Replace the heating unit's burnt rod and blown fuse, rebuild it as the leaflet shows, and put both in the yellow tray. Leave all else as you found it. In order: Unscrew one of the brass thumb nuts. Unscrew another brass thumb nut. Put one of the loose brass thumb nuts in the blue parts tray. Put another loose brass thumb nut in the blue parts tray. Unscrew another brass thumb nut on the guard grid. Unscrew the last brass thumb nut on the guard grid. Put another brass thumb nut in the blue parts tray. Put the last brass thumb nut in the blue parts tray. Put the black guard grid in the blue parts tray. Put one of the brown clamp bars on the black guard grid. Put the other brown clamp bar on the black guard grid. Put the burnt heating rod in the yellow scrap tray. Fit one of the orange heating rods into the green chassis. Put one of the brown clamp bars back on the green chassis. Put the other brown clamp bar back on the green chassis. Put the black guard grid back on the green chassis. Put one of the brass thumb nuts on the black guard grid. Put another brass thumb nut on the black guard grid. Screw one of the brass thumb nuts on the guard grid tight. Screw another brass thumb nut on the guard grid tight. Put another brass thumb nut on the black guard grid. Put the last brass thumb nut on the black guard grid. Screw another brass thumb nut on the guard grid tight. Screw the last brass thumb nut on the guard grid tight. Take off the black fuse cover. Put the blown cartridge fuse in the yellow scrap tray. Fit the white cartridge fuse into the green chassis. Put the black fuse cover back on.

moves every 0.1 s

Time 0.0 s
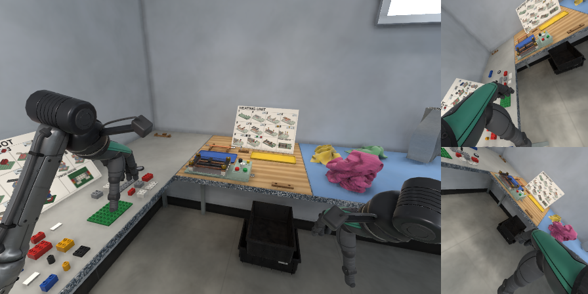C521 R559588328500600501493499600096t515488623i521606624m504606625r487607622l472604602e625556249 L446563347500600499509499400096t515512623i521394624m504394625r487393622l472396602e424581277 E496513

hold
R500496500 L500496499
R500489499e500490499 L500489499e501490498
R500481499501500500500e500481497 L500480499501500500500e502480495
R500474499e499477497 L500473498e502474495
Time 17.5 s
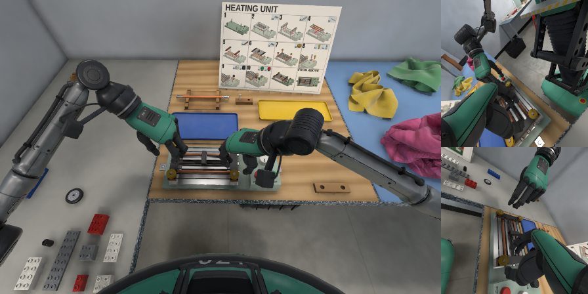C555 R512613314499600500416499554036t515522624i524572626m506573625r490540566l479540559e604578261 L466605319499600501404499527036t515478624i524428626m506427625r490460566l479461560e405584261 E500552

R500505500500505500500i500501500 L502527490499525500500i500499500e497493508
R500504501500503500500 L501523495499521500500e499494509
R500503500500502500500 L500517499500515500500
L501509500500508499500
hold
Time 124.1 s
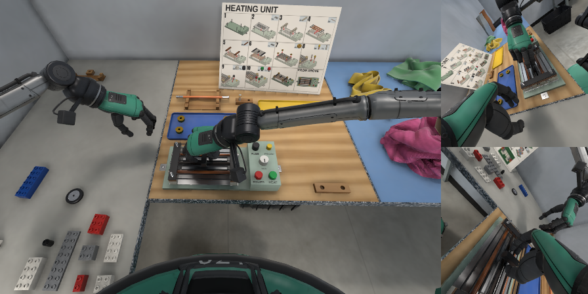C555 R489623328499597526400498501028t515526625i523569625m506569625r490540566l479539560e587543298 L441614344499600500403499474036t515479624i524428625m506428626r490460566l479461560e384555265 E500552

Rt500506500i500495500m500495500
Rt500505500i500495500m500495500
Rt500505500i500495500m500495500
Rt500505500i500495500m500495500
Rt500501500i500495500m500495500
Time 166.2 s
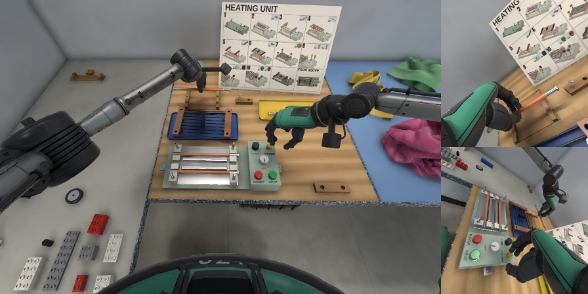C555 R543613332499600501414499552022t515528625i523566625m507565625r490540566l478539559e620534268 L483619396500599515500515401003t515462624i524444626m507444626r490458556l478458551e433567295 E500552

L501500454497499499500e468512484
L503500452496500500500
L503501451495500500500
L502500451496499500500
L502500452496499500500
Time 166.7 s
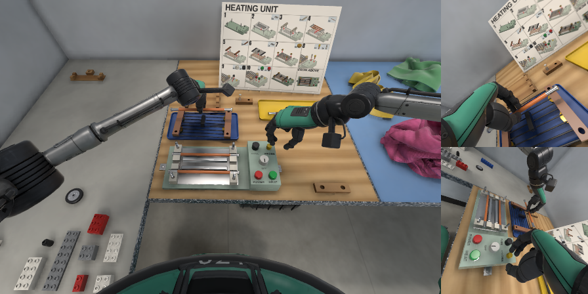C555 R543613333499600501414499552022t515528625i523566625m507565625r490540566l478539559e620535268 L484619373501599510501510401003t515462624i524444625m507444626r490458556l478458551e418573285 E500552

L503500452495499499500e482505485
L504500451495499499500e484504486
L504500449496500500500t503480492m498511495r500499500e486505485
L504500450496500500500e488505486
L503500452496499500500e490505487
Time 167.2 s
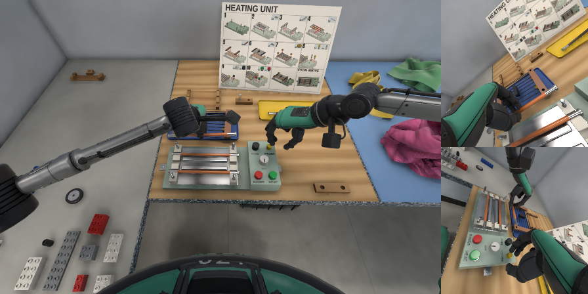C555 R543613333499600501414499552022t515528625i523566625m507565625r490540566l478539559e620535268 L486619346502600504502504400003t515462624i524445625m507444626r490458556l478458551e409576277 E500552

L503504457496499500500e493506488
L502509464496499500500
L501514479
L500515493
L500510499
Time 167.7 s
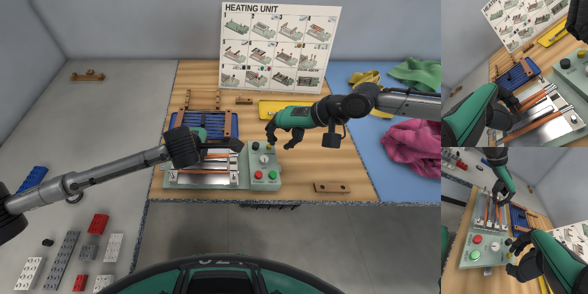C555 R543612333499600501414499552022t515528625i523566625m507565625r490540566l478539559e620534268 L487624328502600499504499400003t515462624i524445625m506445626r490457556l478458551e407579272 E500552

hold
hold
hold
hold
L500502500500503500500
L501505499501505500500
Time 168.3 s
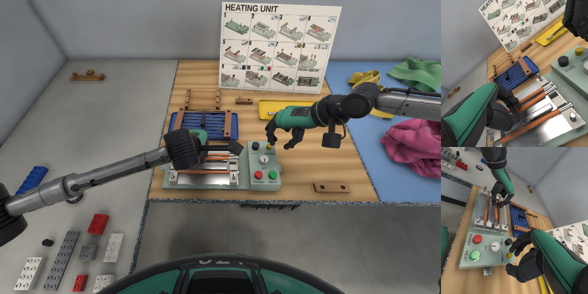C555 R543612333499600501414499552022t515528625i523566625m507565625r490540566l478539559e620534268 L487625328502600499501499400003t515462624i524445625m506445626r490457556l478458551e407579271 E500552

L500506499501504501500
L500506500
L500507500
L501507499
L501505499
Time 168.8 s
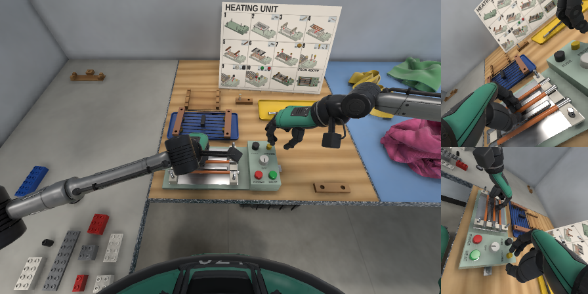C555 R543612332499600501414499552022t515528625i523566625m507565625r490540566l478539559e620534268 L487629328501600500499500400003t515462624i524445625m506445626r490457556l478458551e406580270 E500552

L502501500
L502500500
L502500500
L502500499500500502500
L502500500500500503500
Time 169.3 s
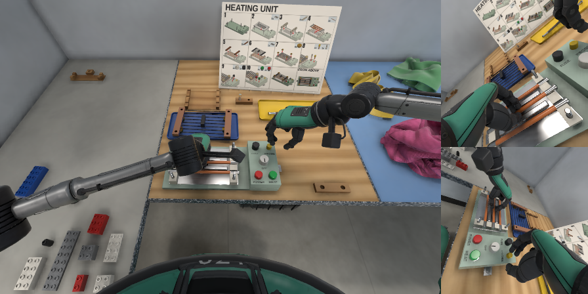C555 R543612333499600501414499552022t515528625i523566625m507565625r490540566l478539559e620534268 L488629328500600500499500400003t515462624i524445625m506445626r490457556l478458551e408580271 E500552

L501501500500500503500
L500501500500500503500
L500502500
hold
L499502500
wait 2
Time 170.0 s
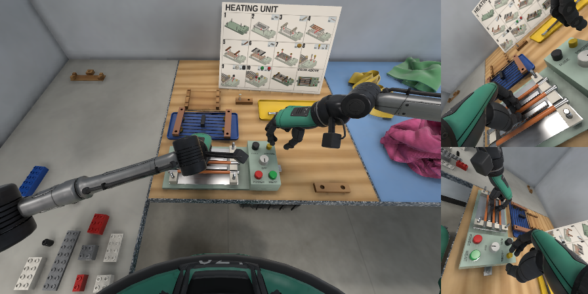C555 R543612333499600501414499552022t515528625i523566625m507565625r490540566l478539559e620534268 L488629328497600500499500400003t515463624i524445625m506445626r490457556l478458551e409581272 E500552

Lt501489496i499505498m500505497
Lt500499500i500500501m500501500
Lt500501500i500499500m500499500
Lt500501500i500498500m500498500
Lt500502500i500497500m500497500
Lt500503500i500496500m500497500
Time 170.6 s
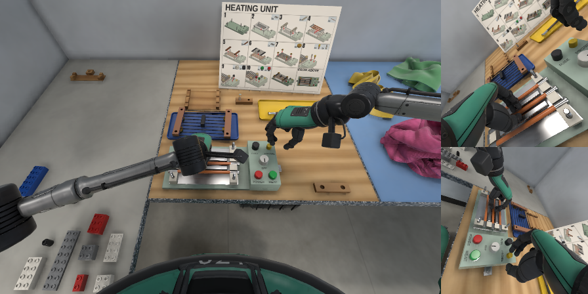C555 R543612333499600501414499552022t515528625i523566625m507565625r490540566l478539559e620534268 L488629328497600500499500400006t515464624i524444625m506442626r490457556l478458551e409581272 E500552

Lt500507500i500492500m500494500r500501504l501501503
Lt500508500i500491500l500501503
Lt500508500i500492500r500502507l501502506
Lt500507501i500494501l500501504
Lm500499500r500499503l500500503
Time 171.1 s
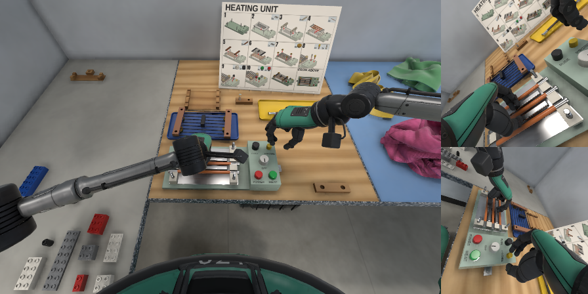C555 R543612333499600501414499552022t515528625i523566625m507565625r490540566l478539559e620534268 L488629328497600500499500400020t515471624i524435625m506437626r490459563l478460556e409581272 E500552

Lt500500501i500498500m500500499r500500503l501501503
Lt501489498i500502499m500504498r500501501l501501502
Lt502481495i499506498m499508497r500501498l501500499
L499499500t502480494i499508498m499509497r500500497
L499495501t501487496i500503500m500503499r500500497l501500497
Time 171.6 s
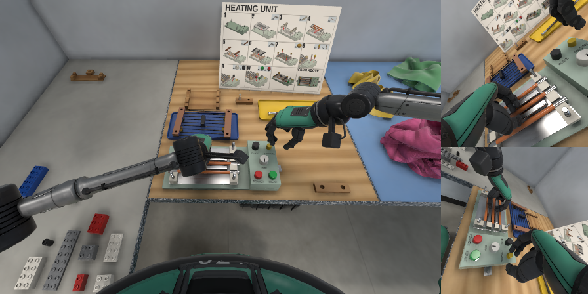C555 R543612333499600501414499552022t515528625i523566625m507565625r490540566l478539559e620535268 L488629328496600500499500400005t516462622i523440623m506444623r490460563l479460557e409581272 E500552

L499490502t499507502i501497502m501493503r500500502l500500502
L499484501r500500502l500500502
L500483500r500499503l500500502e499493506
L500485499t500504501r500500502l500500502
L500489499
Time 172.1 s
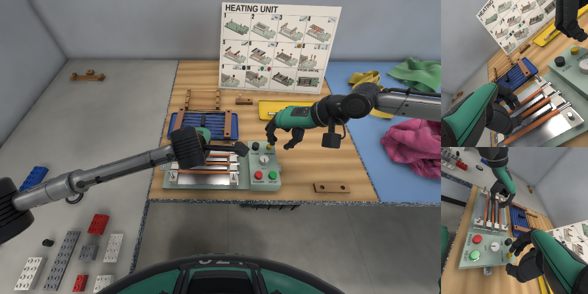C555 R543613333499600501414499552022t515528625i523566625m507565625r490540566l478539559e620535268 L488622328496600500499500400016t515469624i524437625m507437626r490459565l479461559e408579274 E500552

hold
hold
hold
L500506500499499495500t500501500i500499500m500499500
L501513500499499490500
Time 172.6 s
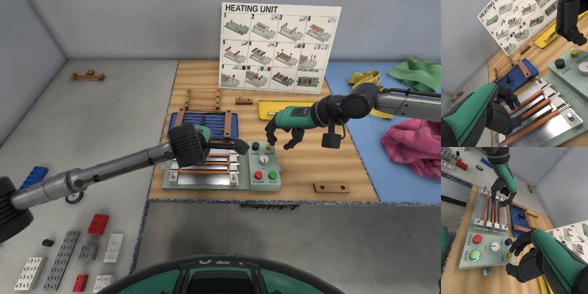C555 R543613333499600501414499552022t515528625i523566625m507565625r490540566l478539559e620535268 L488622328499600499499499400017t515469624i524437625m507437626r490460566l478461560e408579273 E500552

L500514499500500492500
L500512499
L500511499
L501511499
L500507500
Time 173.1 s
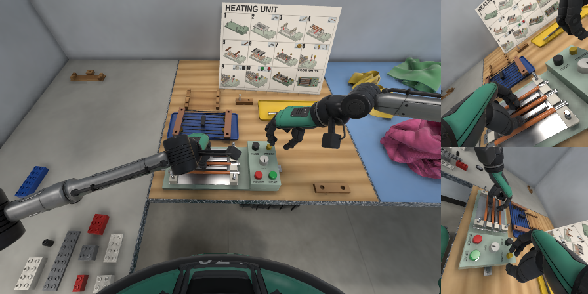C555 R543613333499600501414499552022t515528625i523566625m507565625r490540566l478539559e620535268 L489629328506600499499499400019t515470624i524436625m507436626r490460566l478461560e406580269 E500552

hold
hold
Lt500498500i500502500m500503500
Lt500496500i500504500m500505500
Lt500496500i500504500
Lt500496500i500505500m500505500
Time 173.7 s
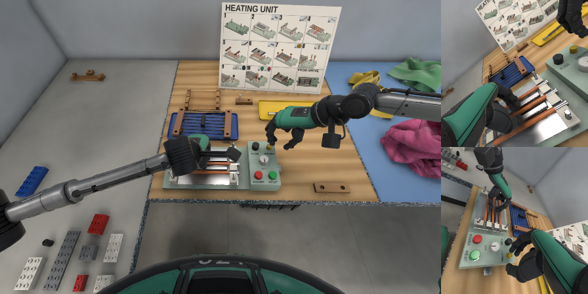C555 R543613333499600501414499552022t515528625i523566625m507565625r490540566l478539559e620535268 L489629328506600499499499400012t515467624i524440625m507441625r490460566l478461560e406580269 E500552

Lt500496500i500505500m500505500
Lt500496500i500505500m500505500
Lt500496500i500505500m500505500
Lt500496500i500505500m499500500
Lt500496500i500504500
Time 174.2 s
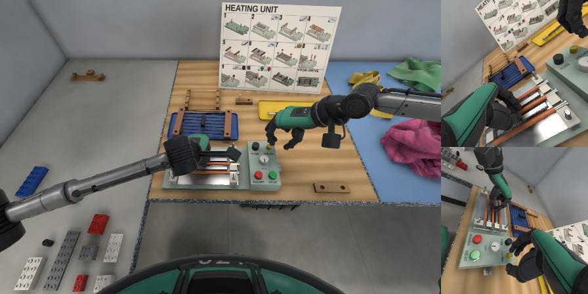C555 R543613333499600501414499552022t515528625i523566625m507565625r490540566l478539559e620535268 L489629328506600499499499400001t515462625i524446626m507446626r490460566l478461560e406580269 E500552

L501501499t500498499i499501499m500503499
L500502499t501494498i499503498m500506498r500500499l500500498
Lt501494497m500505498r500500497
L499502499l501500497
L498502499r500500497
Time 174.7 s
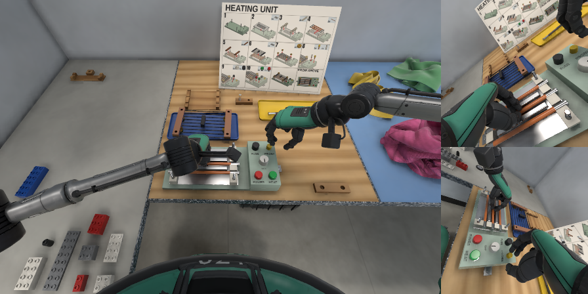C555 R543613333499600501414499552022t515528625i523566625m507565625r490540566l478539559e620535268 L489630328506600499499499400000t515460624i524448625m506446625r490460563l478461558e406580269 E500552

L497502499r500500497l501499498
Ll500499498
hold
Lt500496499r500499499l500500499
hold
Ll500500499
Lt500499500i500499500m500500499r500500501l500500501
Lt500506501i500493501m500494500r500501503
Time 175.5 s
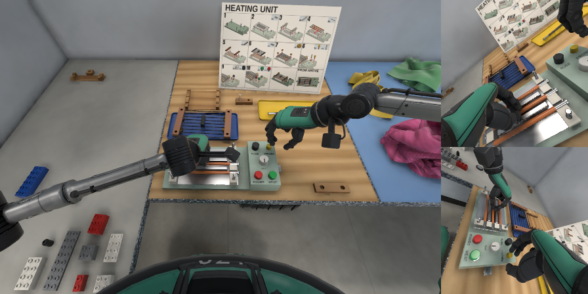C555 R543613333499600501414499552022t515528625i523566625m507565625r490540566l478539559e620535268 L488629328506600499499500400000t516459623i524448625m506446625r490459560l478460554e405580269 E500552

Lt499510501i500489500m500490500r500502504l500500503
Lt499511501i500490500m500491500
Lt499510501i500491501m500493501r500500502
Lt499509501m500494502r500500502l500500502
Li500499501r500499501
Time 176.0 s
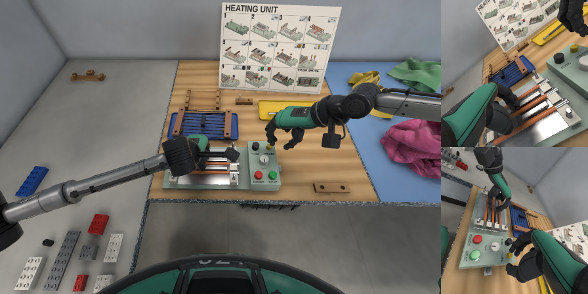C555 R543613333499600501414499552022t515528625i523566625m507565625r490540566l478539559e620535268 L488630328506600499499499400018t515470624i523436625m506437624r490460565l478460558e406580269 E500552

Lt500505500r500499501
Lt500499500l501501501
L499501500i500500499m500496501
L500497500t500498500
L501491500t500498500
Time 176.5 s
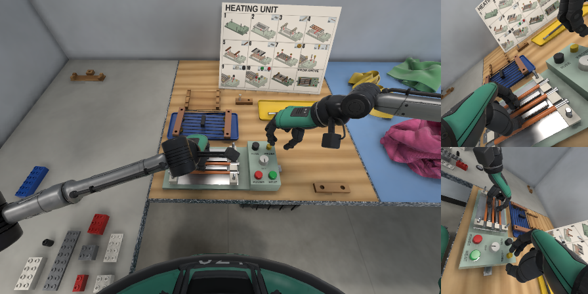C555 R543613333499600501414499552022t515528625i523566625m507565625r490540566l478539559e620535268 L488629328506600499499499400022t515472624i523436625m506434625r490460566l479461560e405580269 E500552

L501485500m500500501
L500483500m500503500
L500489500i500500501
L500496500
hold
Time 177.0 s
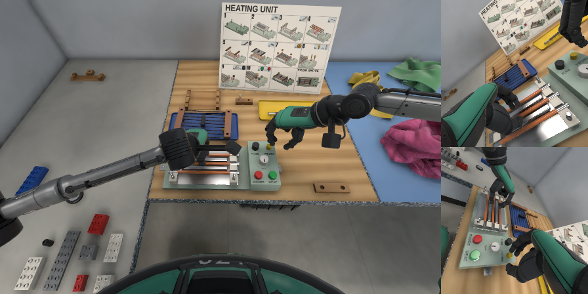C555 R543613333499600501414499552022t515528625i523566625m507565625r490540566l478539559e620535268 L488623328506600499499499400020t515471624i524436626m506436626r490460566l479461560e405579270 E500552

hold
R496502504t500497500i500503500m500503500 L496494506t500502500i500498500m500498500
R491504508t500492500i501508500m500508500 L490488514500501500500t500508500i500492500m500492500
R486506512500499500500 L484486522500508500500t500509500i500491500m500491500e486483506
R483506515500498500500e486500522 L481487527500516500500e480477505
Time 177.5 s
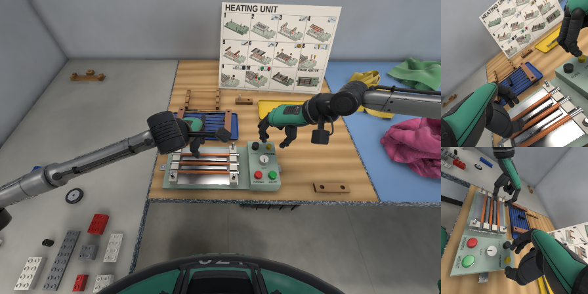C555 R539615337499600500414499551037t515521625i524573625m507573625r490540566l478539559e617535273 L483618335506600499491499400035t515478624i524428626m506428626r490460566l479461560e402575272 E500552

R479505518500495500500i500501500 L481491527500526501500
R476503520500492500500 L482495525501533501500
R473503520500490500500 L483498523501536500500
R472502520501488500500 L484500522501537500500
R472501519501487500500 L484501522502537500500
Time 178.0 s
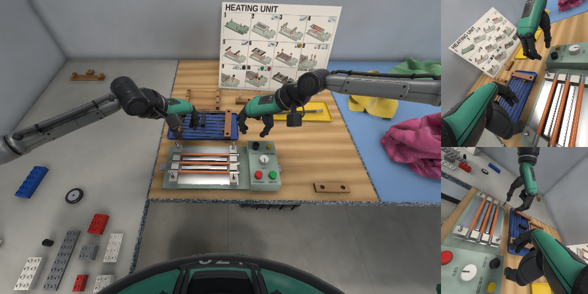C555 R527616346499600500407499537038t515520625i524573625m507573625r490540566l478539559e605538287 L475617346502600497439499421038t515480624i524427626m506427626r490460566l479461560e394563274 E500552

R472500519500487500500 L484501523502537500500
R473500520500487500500 L484501523501537500500
R474501520501487500500 L485500522501536500500
R476502520501488501500 L487500519502534500500
R479505519500490500500e465508514 L489501517502530501500
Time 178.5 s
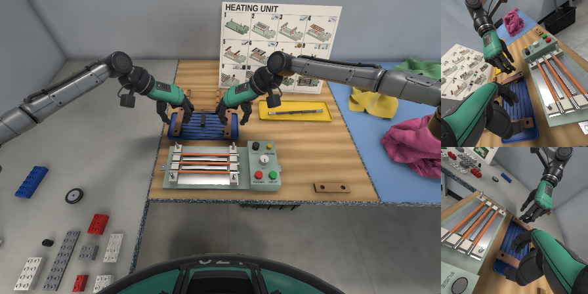C555 R511617358499600500401499511038t515520625i524573625m507573625r490540566l478539559e588545297 L466617359500600499402500481038t515480624i524427626m506427626r490460566l479461560e403561283 E500552

R486508516500494500500 L490506518501525501500
R493510514501497500500 L491511520501520501500
R499511510 L495513517501512501500
R500508507 L499512512
R500504504 L500507505
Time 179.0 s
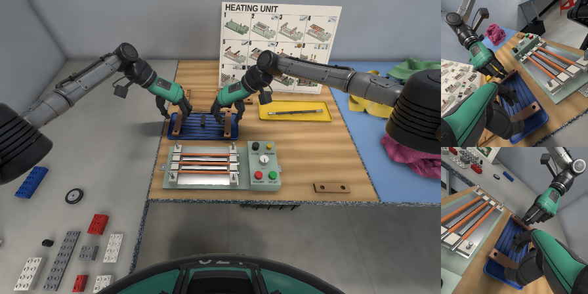C555 R508622365499600500400499507038t515520625i524573625m507573625r490540566l478539559e576549300 L463623368499600500400499506038t515480624i524427626m506427626r490460566l479461560e418560294 E500552

hold
L499500500
hold
hold
R501506501 L501506501
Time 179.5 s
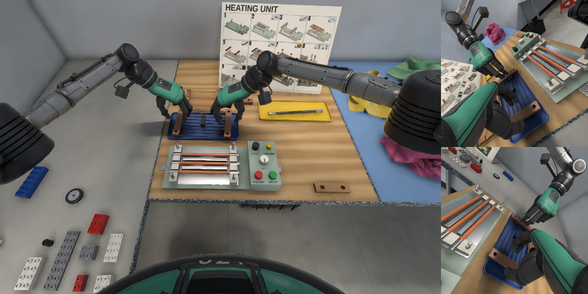C555 R508623365499600500400499507038t515520625i524573625m507573625r490540566l478539559e575550301 L463624368499600500400499506038t515480624i524427626m506427626r490460566l479461560e419560294 E500552

R501512502 L501513501499501500500
R501514501 L502514501
R500511501 L501512501
R499510500 L500510501
R500509500 L500509500
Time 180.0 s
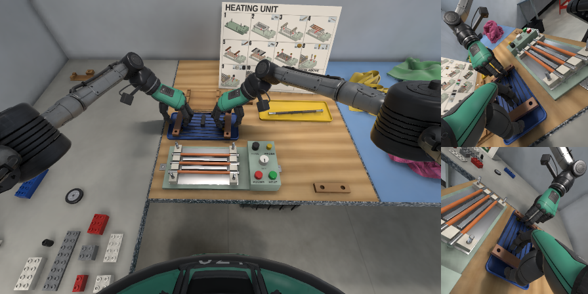C555 R508630365499600500400499507038t515520625i524573625m507573625r490540566l478539559e572554300 L463631369499600499400499507038t515480624i524427626m506427626r490460566l479461560e425561296 E500552

L500505500
R500502499
hold
hold
Rt500504500i500498500m500498500 L500501500500500500500t500496500i500504500m500503500
Rt500506500i500496500m500495500 Lt500494500i500507500m500505500
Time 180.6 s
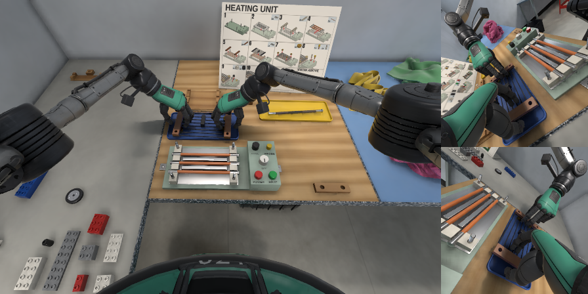C555 R508631365499600500400499507037t515521625i524573625m507573625r490540566l478539559e572555300 L464631369499600500400500507037t515479624i524427626m506427625r490460566l479461560e426562296 E500552

Rt500506500i500496500 L499501500m500505500
R500499501t500505500i500496500m500495500 Lt500495500i500507499m500505500
Rt500505500i500496500m500495500 Lt500496500i500507499m500505500
Rt500505500i500496500m500495500 Lt500496500i500506500
Rt500505500i500496500m500495500 Lt500496500i500502500m500504500
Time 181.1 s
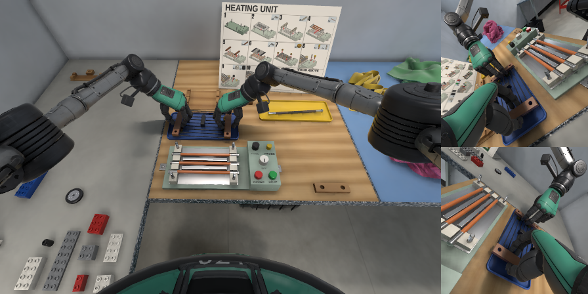C555 R508630366499600500400499507021t515529625i524566625m507565625r490540566l478539559e572554300 L464631369500600500400500507021t515472625i524437626m506435625r490460566l479461560e426562296 E500552

Rt500502500i500496500m499500500 Lt500501500i500499500m500504501
Rt500500499i500495500 Lm500504501
Rt500507498i499498500m500497499 Lt500497499i500502499m500499500
R500501500t501515496i499496499m500492498r500500497l501501498 Lt501487497i499506498m500502498r500500499l500500499
Rm500493498 Lt502480495i499509498m500506497r500500497l500500497
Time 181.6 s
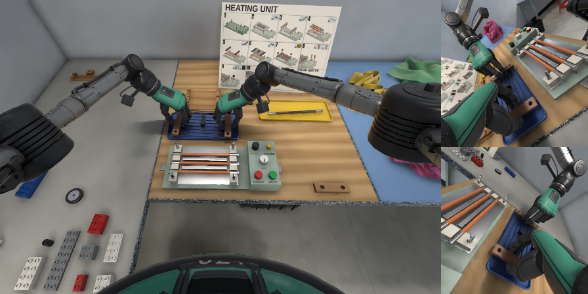C555 R508630366499600500400499507019t515530624i524564626m506564625r490540566l478539559e571555300 L463631369499600500400499507020t515472624i524437625m506437625r490460566l479461560e426562296 E500552

R500499500t501515496i499494498m500493498r500500497l501501497 L500499500t502477493i498511497m499509496
R500495500t501517495m500492497r500500497 L500495499i498512497r500500497l501500497
R500489500i499493497r500500497l500500498 L501489499i498512496m499510496r500500497l501499498
R500481500m499491496r500500497l500500498 L501481500l501499498
R500476500t501517494i499492497r500500497l500500498e508485503 L500475500r500500497l500500498
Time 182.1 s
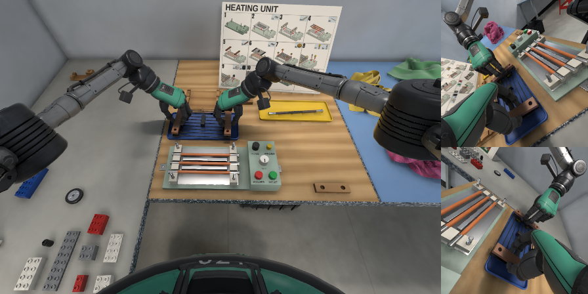C555 R508626365499600500400499507017t515532624i524564625m507564626r490540561l479540555e574552300 L464627369499600499400499507016t514469624i524438626m506437625r491460561l479460555e423561295 E500552

R500476500l500501498 L499476500
R500481500t502520493i499491498m500490496r500501497l500501498 L499480500t503479493r500500497l500500498
R500490500t502521492i499491497m500489495l500501498 L500489500
Rl500501498
Rt502521493i498490497r500501499 L500500500r499499499l500499498
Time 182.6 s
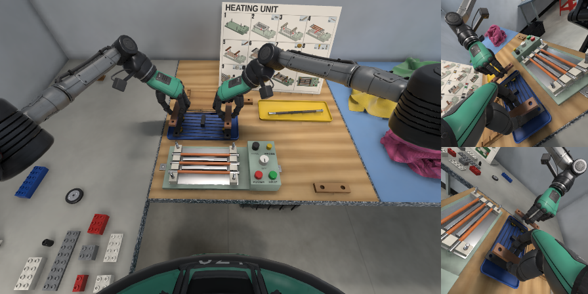C555 R508618366499600500400499507017t515532624i524564625m507564625r490541557l478541552e576548301 L463619369499600499400499507016t514469624i524438625m506437625r491460558l479460553e420559295 E500552

hold
R500499498 L500499498e496497499
R501498491500499500500r499501499 L501499490500499500500r500499499l500499499
R502498482501499500500 L502498480500498500500
R503497470502499500500 L503498468500498500500
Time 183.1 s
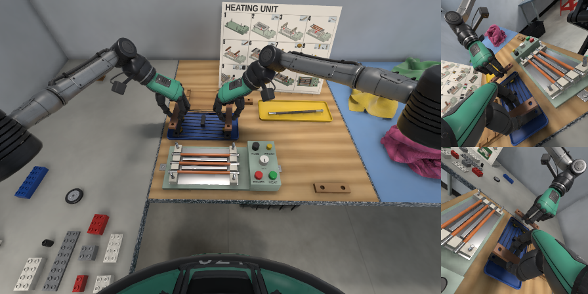C555 R509618363499600500400499506017t515532624i523564625m507564625r490542556l478542551e580547300 L464619366499600499400499506016t514469624i524438625m506437625r490459557l478459551e414560292 E500552

R503496461502498500500e533489488 L503497459499497499500r500498499
R503496455502498501500e532488487 L503496452499496499500
R503497453502498501500e531489485 L503497451499496499500
R504498456e526491485 L503499455
R504501461500499500500e520494487 L503500460499498500500
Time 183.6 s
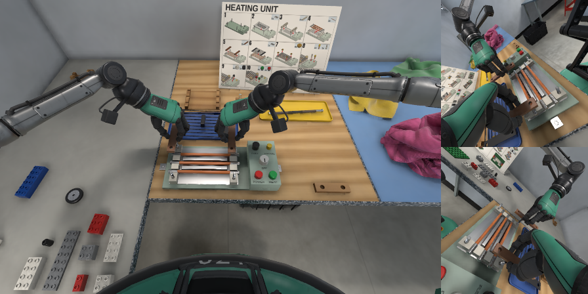C555 R511617339499600505400498503017t515532624i523564625m507564625r490542556l478542551e597541292 L465618341500600499400500500016t514469624i524438625m506438625r490457556l478458550e395561276 E500552

R503502468e516495489 L502501466
R503504472e511498492 L502503471
R502503478e509498493 L501502477499500499500
R501502483e506498495 L501502483
R500501490 L500501491
